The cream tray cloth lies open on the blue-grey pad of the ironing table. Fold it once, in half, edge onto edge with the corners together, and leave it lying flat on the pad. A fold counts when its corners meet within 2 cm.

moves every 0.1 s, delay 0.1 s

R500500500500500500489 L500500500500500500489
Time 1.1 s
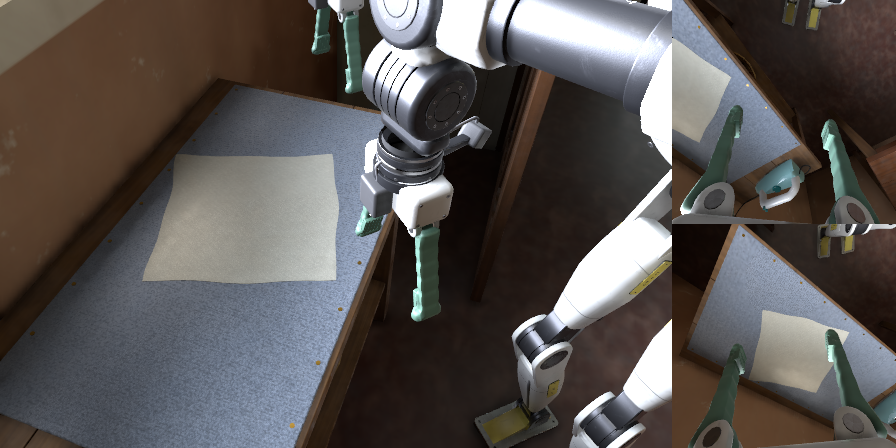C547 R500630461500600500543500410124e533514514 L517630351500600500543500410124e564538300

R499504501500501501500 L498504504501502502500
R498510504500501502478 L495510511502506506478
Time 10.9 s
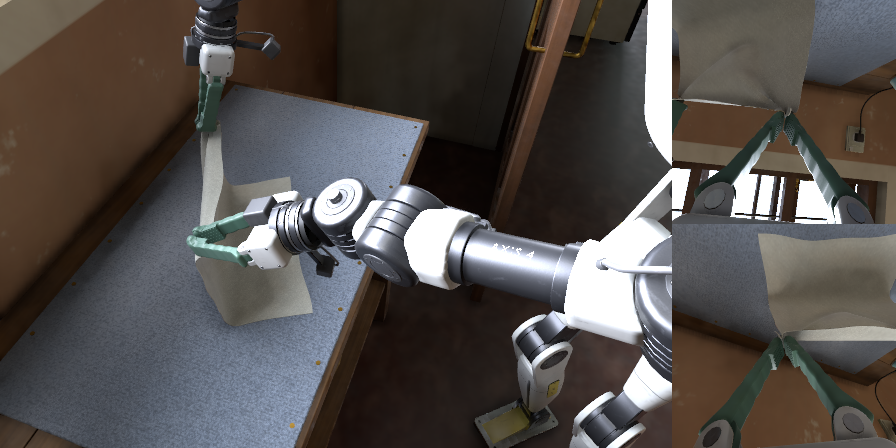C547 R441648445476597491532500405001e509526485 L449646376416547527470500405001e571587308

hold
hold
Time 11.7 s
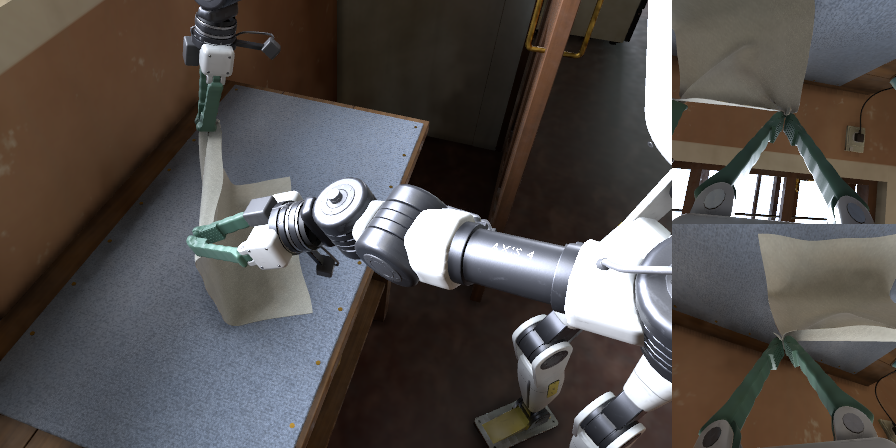C547 R441648445476597492532500405001e509526485 L449646376416547527470500405001e571587308

hold
hold
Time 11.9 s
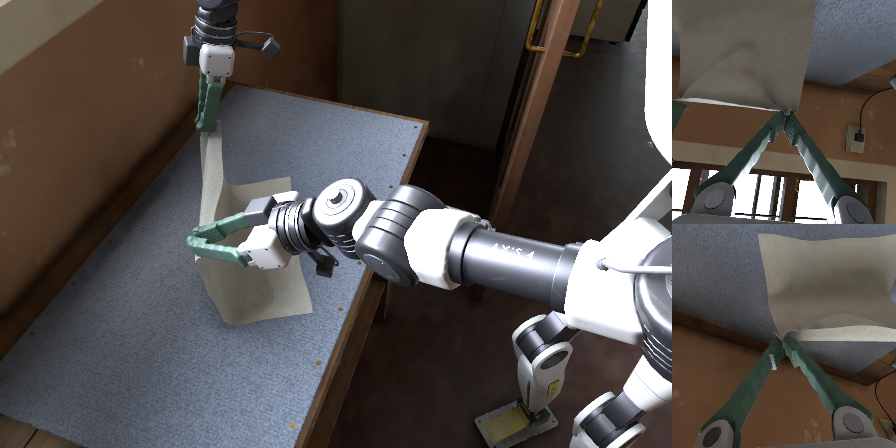C547 R441648445476597492531500405001e509526485 L449646376416547527470500405001e571587308

hold
hold
hold
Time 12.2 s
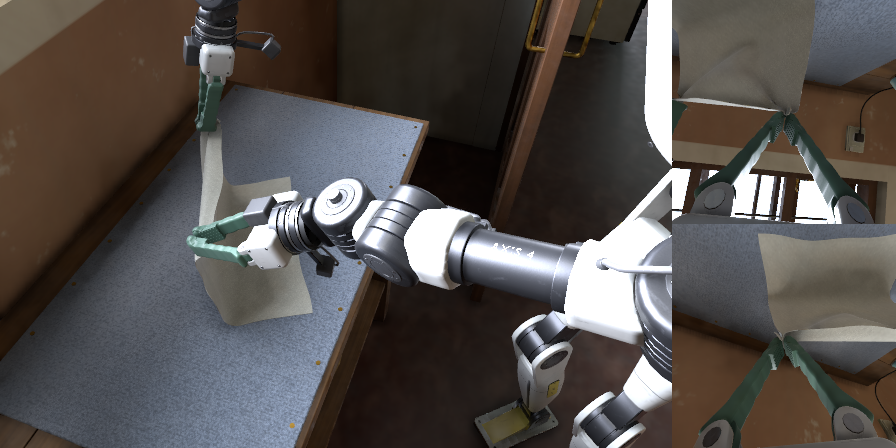C547 R441648445476597491531500405001e509526486 L449646376416547527470500405001e571587308

hold
hold
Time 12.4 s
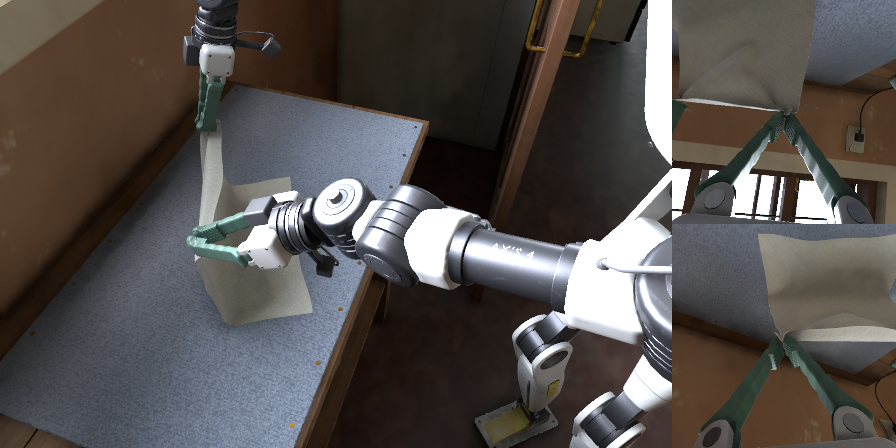C547 R441648445476597491531500405001e509526485 L449646376416547527470500405001e571587308

hold
hold
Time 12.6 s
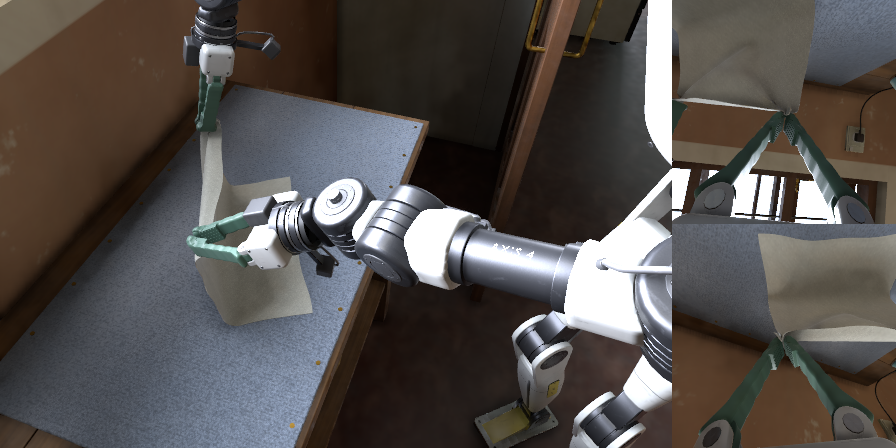C547 R441648445476597492532500405001e509526485 L449646376416547527470500405001e571587308

hold
hold
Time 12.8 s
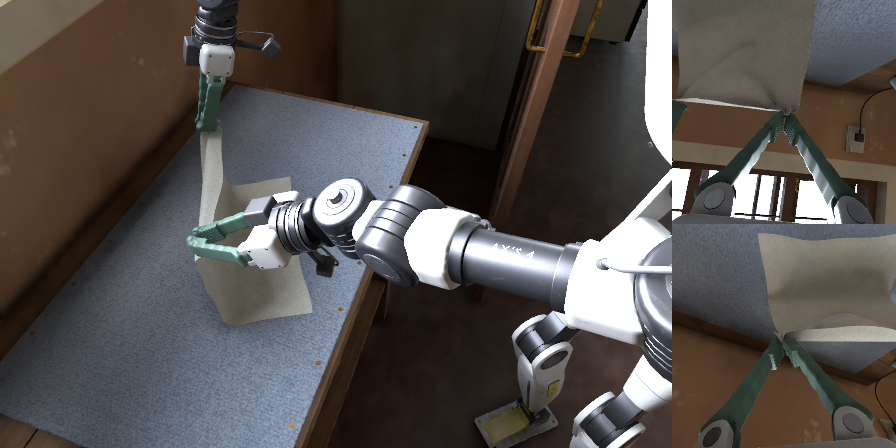C547 R441648445476597491531500405001e509526486 L449646376416547527470500405001e571587308

hold
hold
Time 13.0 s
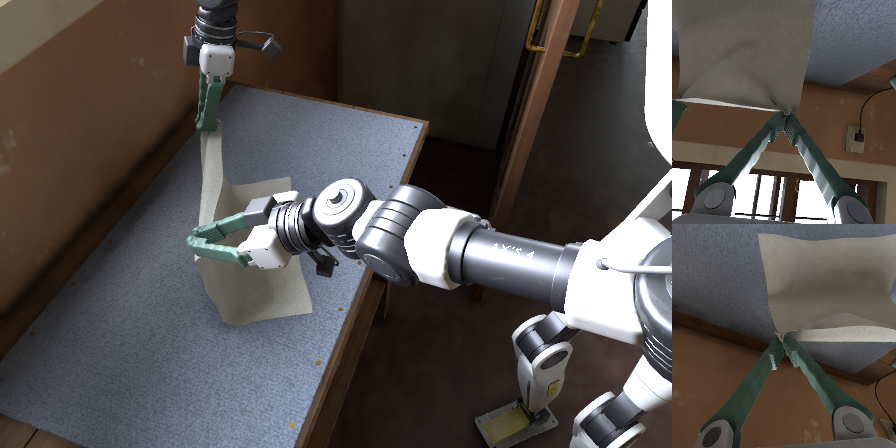C547 R441648445476597491531500405001e509526486 L449646376416547527470500405001e571587308

hold
hold
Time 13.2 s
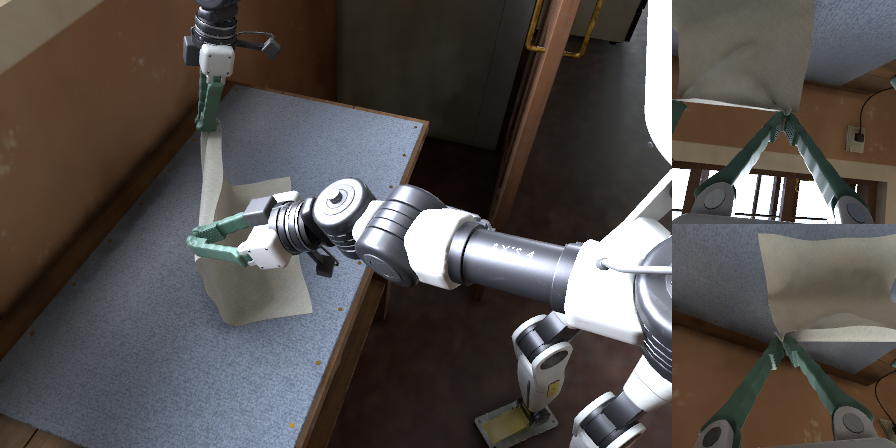C547 R441648445476597492532500405001e509526485 L449646376416547527470500405001e571587308

hold
hold
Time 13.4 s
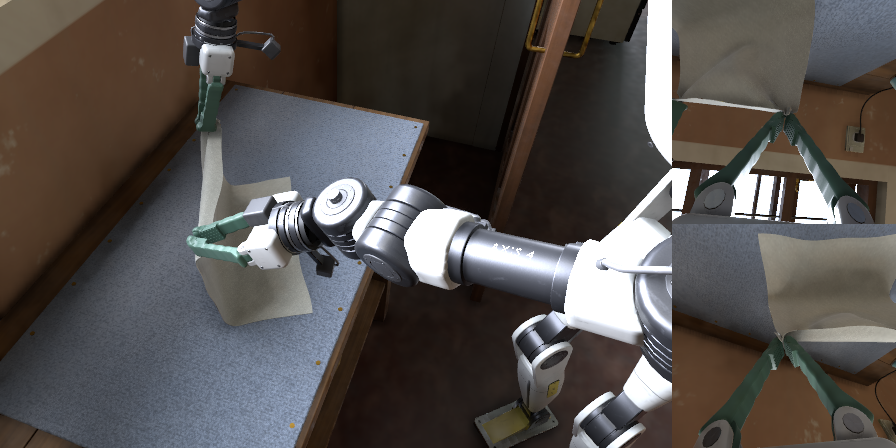C547 R441648445476597491531500405001e509526486 L449646376416547527470500405001e571587308

hold
hold
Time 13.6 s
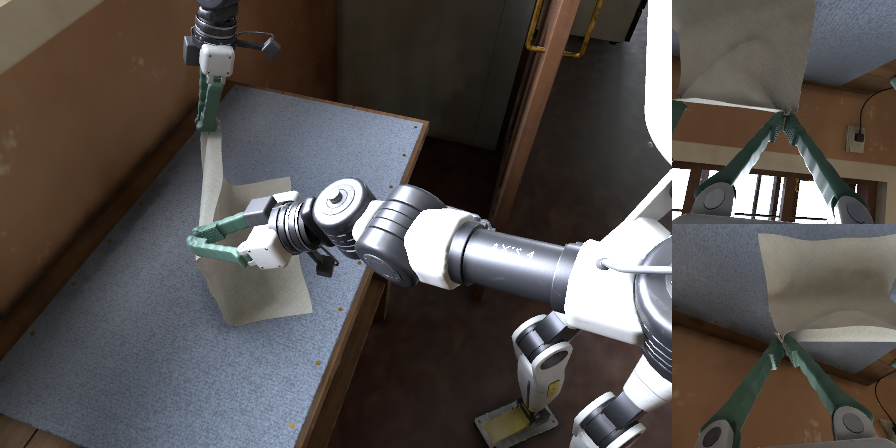C547 R441648445476597491531500405001e509526486 L449646376416547527470500405001e571587308

hold
hold
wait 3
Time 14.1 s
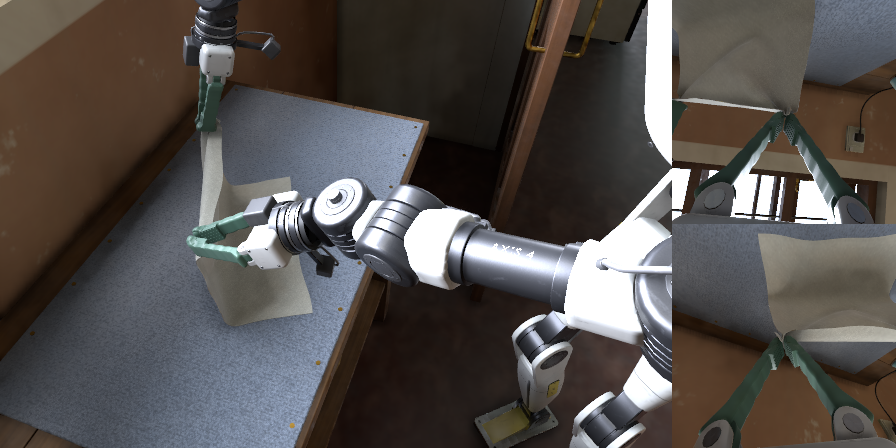C547 R441648445476597492531500405001e509526485 L449646376416547527470500405001e571587308

hold
hold
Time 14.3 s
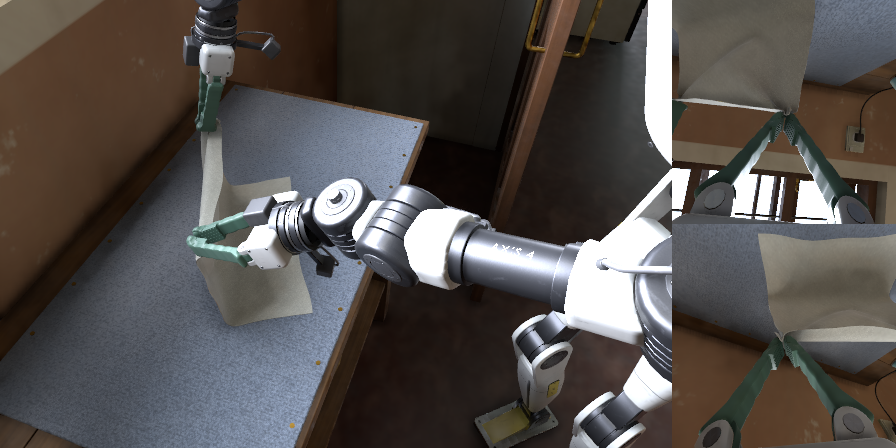C547 R441648445476597491531500405001e509526485 L449646376416547527470500405001e571587308

hold
hold
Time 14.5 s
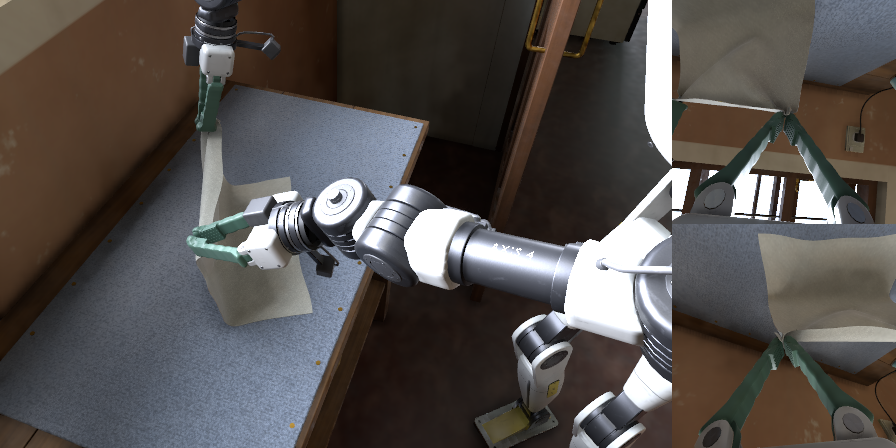C547 R441648445476597492531500405001e509526485 L449646376416547527470500405001e571587308

hold
hold
